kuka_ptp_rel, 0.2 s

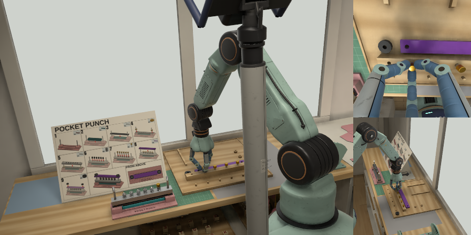R joints -7 34 109 -1 33 139, 471 61 51, 0 0 -100, -64 -77 0, 9, tips 0 -13 146, 12 6 146, -11 6 146. Torso joints 322. Base. Camera -601 646 787, 84 -38 -38, -44 -90 -7

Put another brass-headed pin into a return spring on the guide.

PTP_REL {A1 -0.02, A2 -0.81, A3 0.18, A4 0.02, A5 0.61, A6 0.00}
GRIP(0.0)
